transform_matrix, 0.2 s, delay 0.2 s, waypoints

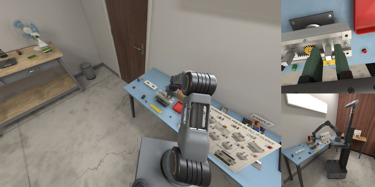R 572 -2 947, 2 -1 -100, -58 -81 0, 24. Base. Camera 16 178 1617, 63 10 -77, 16 -99 0
matrix: 0.811 -0.585 0.019 0.572 -0.585 -0.811 -0.011 -0.002 0.021 -0.002 -1.000 0.947; gripper: 0.024
base: 0.000 0.000 0.000

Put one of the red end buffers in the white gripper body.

matrix: 0.813 -0.582 0.019 0.514 -0.582 -0.813 -0.011 0.022 0.022 -0.002 -1.000 0.956; gripper: 0.032
